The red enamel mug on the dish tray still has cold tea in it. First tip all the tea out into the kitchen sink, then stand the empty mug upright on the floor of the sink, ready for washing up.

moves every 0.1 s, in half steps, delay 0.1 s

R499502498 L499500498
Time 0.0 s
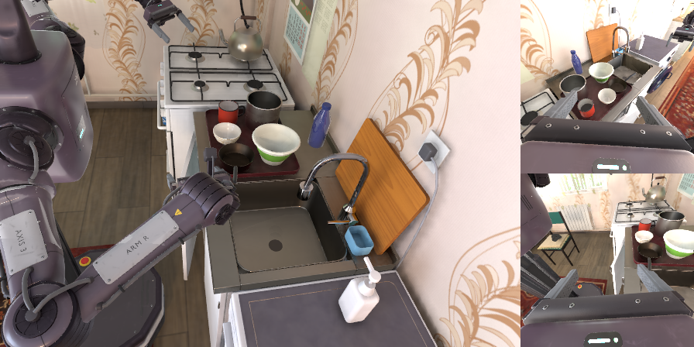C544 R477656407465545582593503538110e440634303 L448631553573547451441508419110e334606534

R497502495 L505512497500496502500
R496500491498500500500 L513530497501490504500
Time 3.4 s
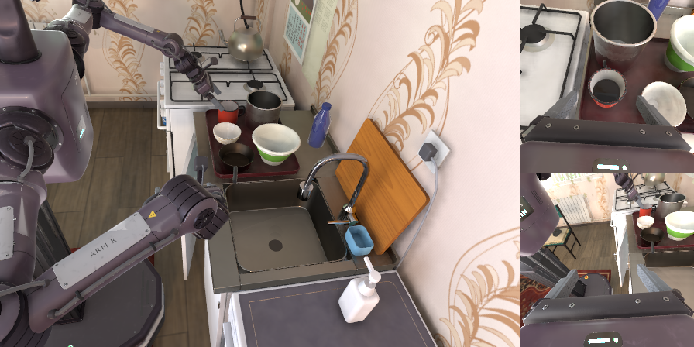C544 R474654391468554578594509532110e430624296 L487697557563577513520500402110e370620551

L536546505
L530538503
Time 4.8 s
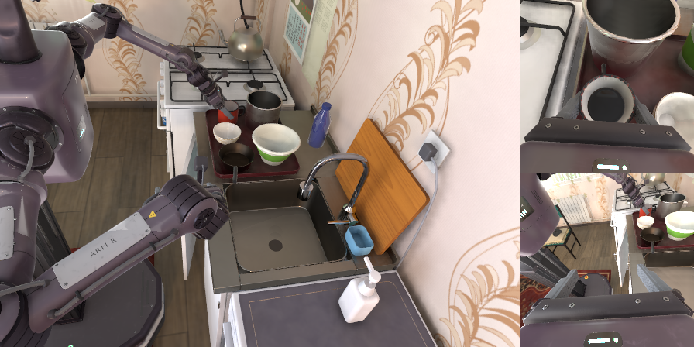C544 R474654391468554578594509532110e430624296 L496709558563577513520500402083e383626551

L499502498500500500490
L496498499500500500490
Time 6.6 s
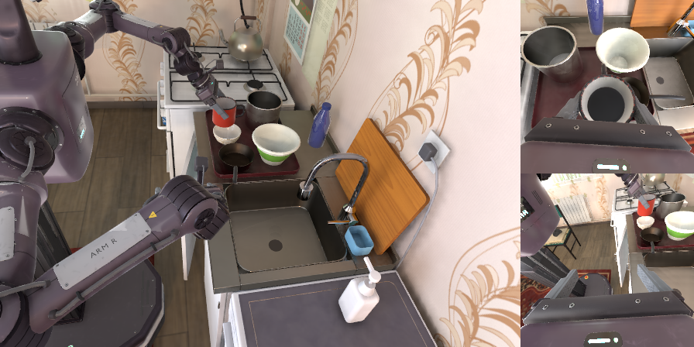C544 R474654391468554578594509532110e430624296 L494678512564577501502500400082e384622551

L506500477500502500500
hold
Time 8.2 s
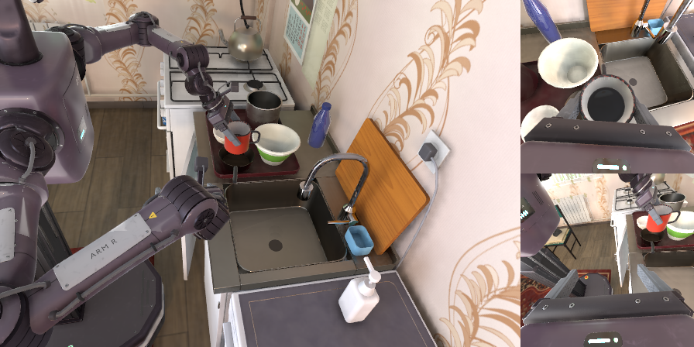C544 R474654391468554578594509532110e430625296 L508676473564577493489500401082e418625541

L532508405
L534512405498502500500
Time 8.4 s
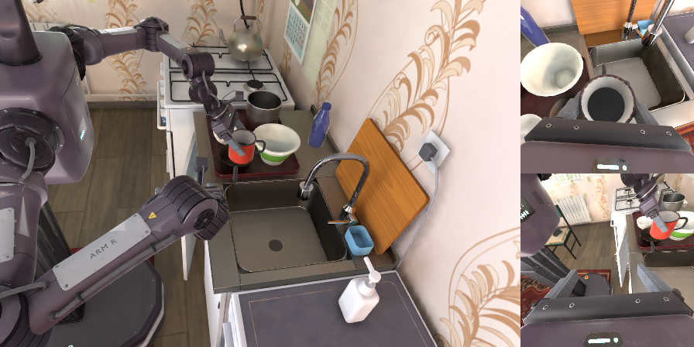C544 R474654391468554578594509532110e430625296 L512677462564577491486501401082e427626534

L534516405494500500500
L534520405487494503500
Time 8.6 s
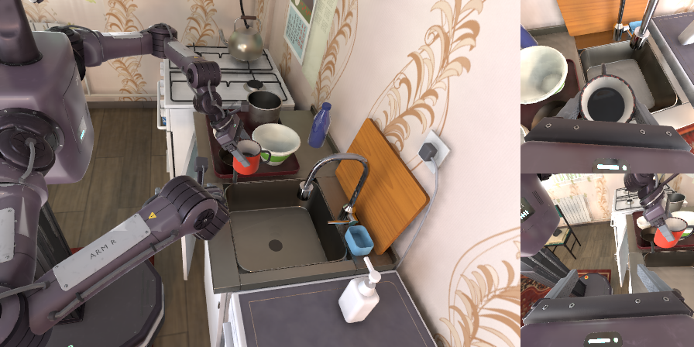C544 R474654391468554578594509532110e430625296 L516679451563577490486500401082e436627526

L534526405478490505500
L534532405470486505500
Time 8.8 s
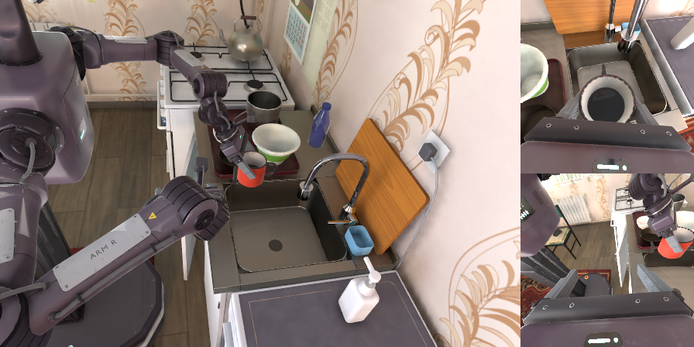C544 R474654391468554578594509532110e430625296 L521681440562577488489493401082e442628518

L533540409468484506500
L532546413468484506500
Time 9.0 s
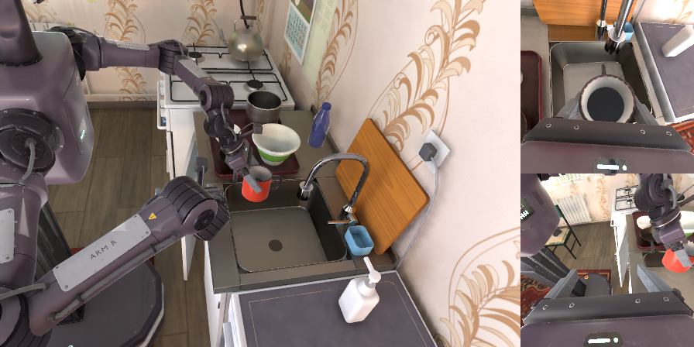C544 R474654391468554578594509532110e430625296 L525685430561577482495482402082e446632511

L530552421466484506500
L527554433466484506500
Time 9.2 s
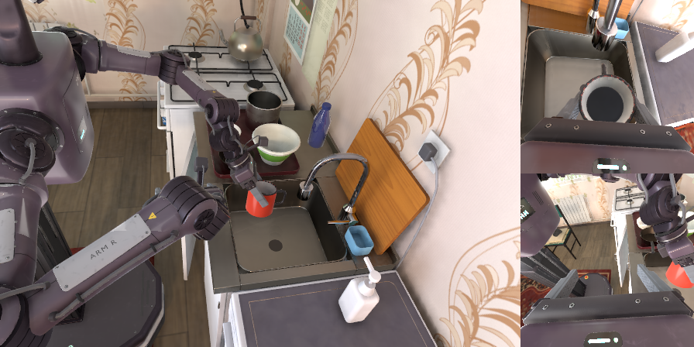C544 R474654391468554578594509532110e430625296 L529691420560576477501470405082e448636503

L523550448466484506500
L518546459466484506500
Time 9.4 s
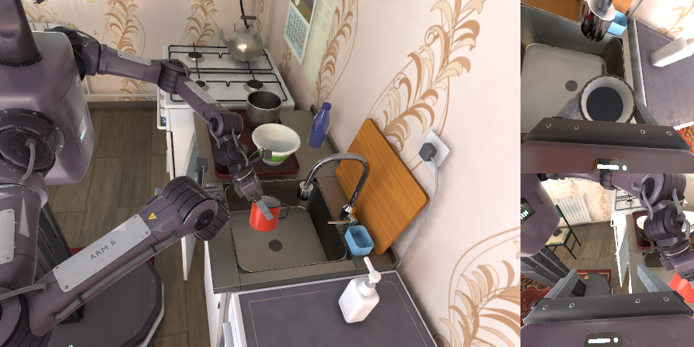C544 R474654391468554578594509532110e430625296 L532697412560575471508458410082e449641498

L514538468466484506500
L512530478466482506500
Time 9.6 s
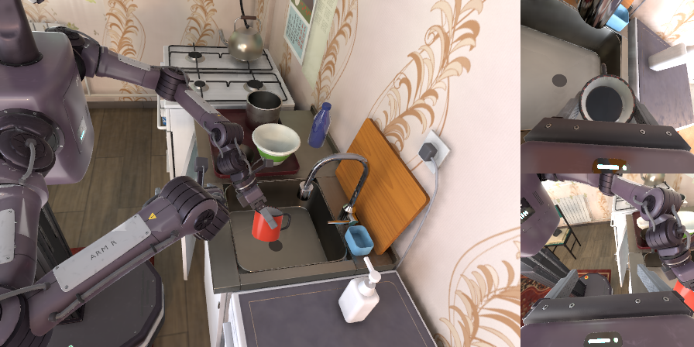C544 R474654391468554578594509532110e430625296 L535702408560572465515447416082e448646495

L508518485465482508500
L506510491465484508500
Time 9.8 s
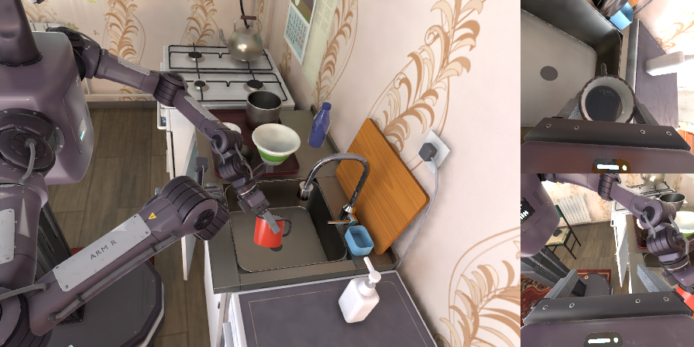C544 R474654391468554578594509532110e430625296 L536705405561569460522437425082e446650493

R496502501498500500500 L505502495468484506500
L503498497468484506500
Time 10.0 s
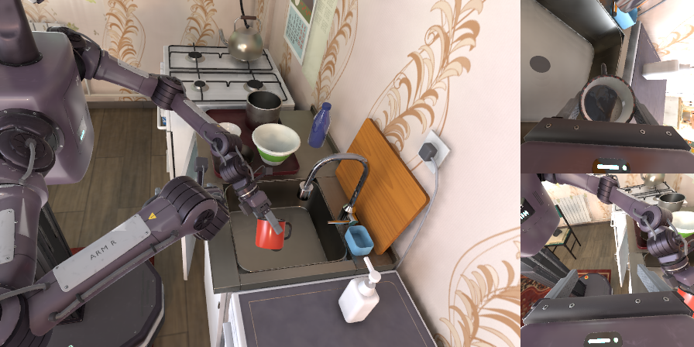C544 R474654391468554578594509532110e430625296 L537706404561565455528429436082e445654493

L503494495468484506500
L503494495468484506500
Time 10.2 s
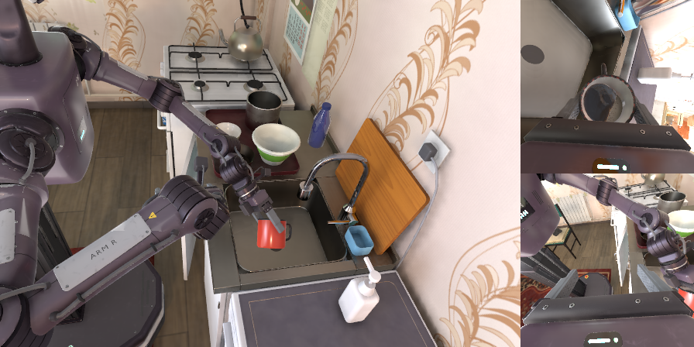C544 R474654391468554578594510532110e430625296 L538705403562561451534422447082e443657494

L501494496468484506500
L501494496468484506500
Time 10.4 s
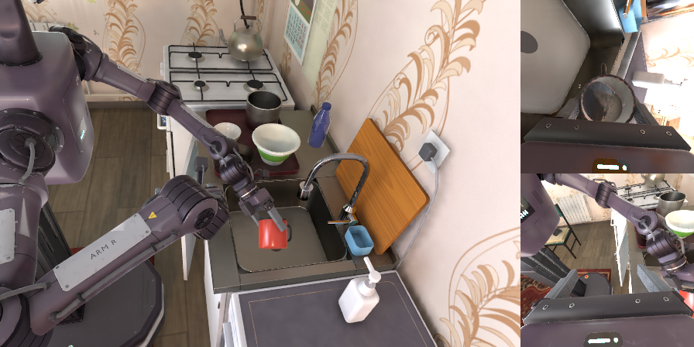C544 R474654391468554578594510532110e430625296 L538705402564556448539418459082e441660494

L503494497466484506500
L502494499468484506500
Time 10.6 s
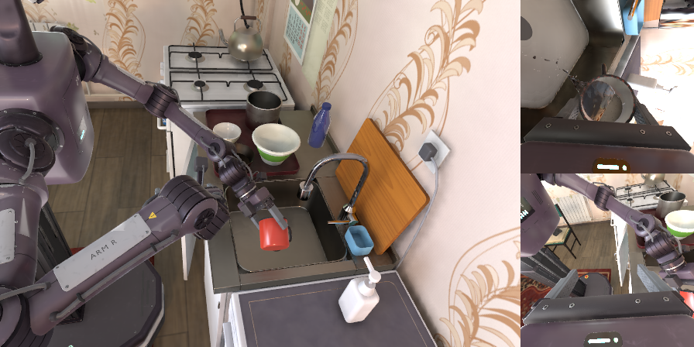C544 R474654391468554578594510532110e430625296 L539704402566551445543414473082e438663494

L502494499468484506500
L504494499467484508500
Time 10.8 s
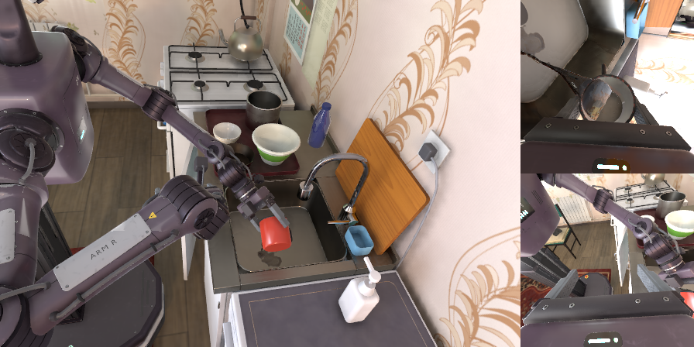C544 R474654391468554578594510532110e430625296 L539703401568546443547413487082e436666493

L502494500467484508500
L502492500468484506500
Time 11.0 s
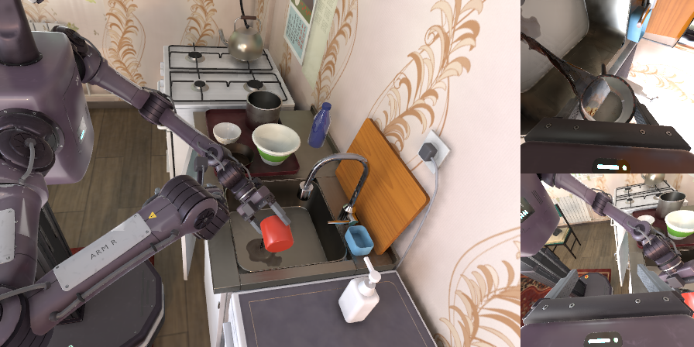C544 R474654391468554578594510532110e430625296 L540703401571541442551414501082e434669492

L502492500468484506500e484516488
L501492502468484506500e485514486
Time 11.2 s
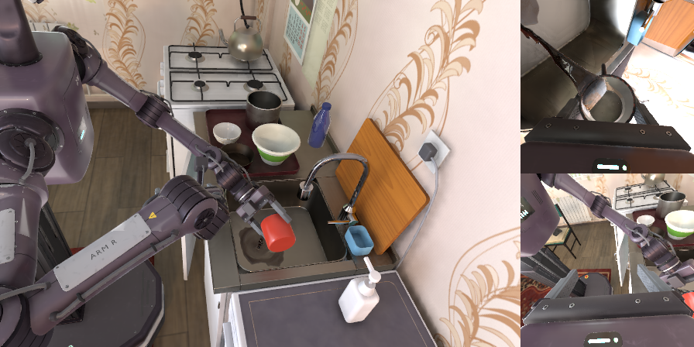C544 R474654391468554578594510532110e430625296 L541702401573535442552416515082e432672491

L501492504468484506500e483518484
L501496504468484506500
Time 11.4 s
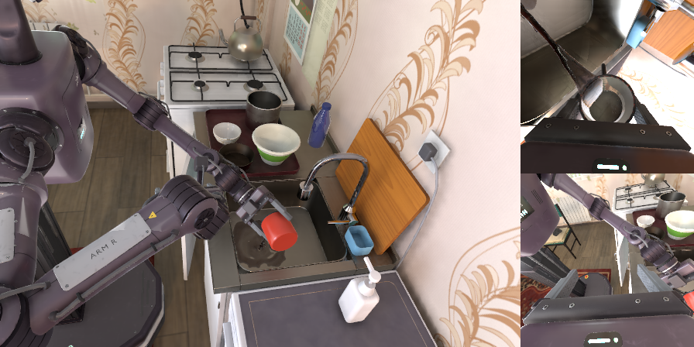C544 R474654391468554578594510532110e430624296 L541701401576530442553420529082e429674490

L503494505468484506500
L501494504468484506500
